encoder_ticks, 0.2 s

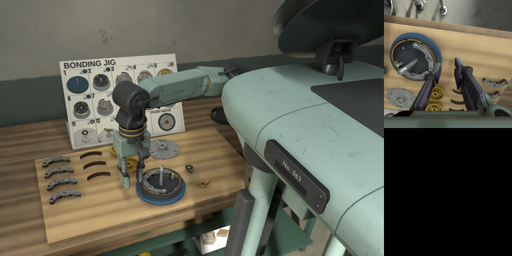R joints 17 103 -75 126 -70 94 -78, 468 273 93, 0 0 -100, -16 99 0, 29. Torso joints 611. Base. Camera -271 462 726, 77 -37 -52, -39 -92 8
2246,3221,1198,3486,1250,3121,1164,29,611,0,0,2048

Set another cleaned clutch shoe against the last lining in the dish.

2222,3241,1179,3460,1252,3104,1274,29,611,0,0,2048
